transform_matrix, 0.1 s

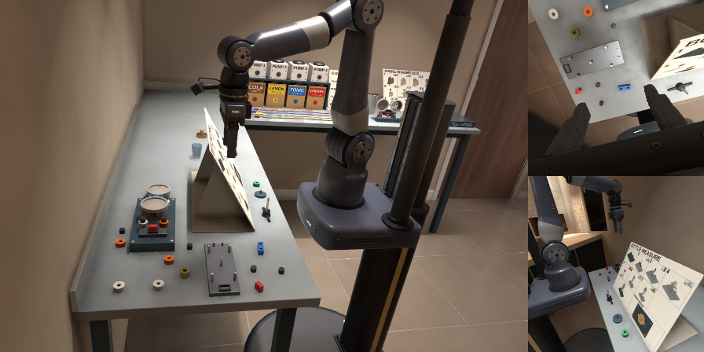R 424 94 319, 0 0 -100, 1 -100 0, 68. Base. Camera 554 989 676, -22 -88 -43, -98 19 11
matrix: 1.000 0.005 -0.004 0.424 0.005 -1.000 -0.004 0.094 -0.004 0.004 -1.000 0.319; gripper: 0.068
base: 0.000 0.000 0.000

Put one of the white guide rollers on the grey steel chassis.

matrix: 1.000 0.006 0.002 0.445 0.006 -1.000 0.002 0.125 0.002 -0.002 -1.000 0.293; gripper: 0.064
